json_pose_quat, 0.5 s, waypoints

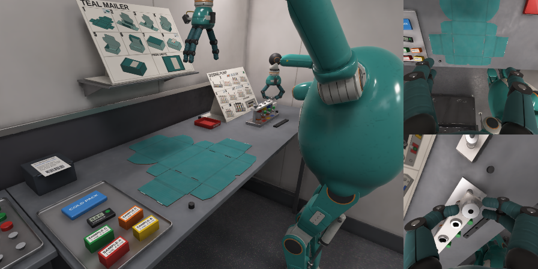R 439 -358 104, -2 -3 -100, -77 -64 3, 37, tips 0 -28 129, 12 26 131, -12 27 131. L 396 378 398, 1 1 -100, 0 -100 -1, 126, tips 0 75 145, 12 -74 147, -12 -74 147. Base. Camera -129 1036 461, 58 -72 -38, -78 -63 0
{"right": {"position": [0.439, -0.358, 0.104], "rotation": [0.018, 0.906, -0.423, 0.000], "gripper": 0.037, "thumb": [0.000, -0.028, 0.129], "index": [0.012, 0.026, 0.131], "middle": [-0.012, 0.027, 0.131]}, "left": {"position": [0.396, 0.378, 0.398], "rotation": [0.003, -1.000, 0.000, -0.003], "gripper": 0.126, "thumb": [0.000, 0.075, 0.145], "index": [0.012, -0.074, 0.147], "middle": [-0.012, -0.074, 0.147]}, "base": [0.000, 0.000, 0.000]}

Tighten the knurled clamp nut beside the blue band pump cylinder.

{"right": {"rotation": [0.014, 0.994, 0.104, -0.010], "thumb": [0.000, -0.028, 0.130], "index": [0.012, 0.027, 0.130]}, "left": {"position": [0.395, 0.378, 0.398]}}
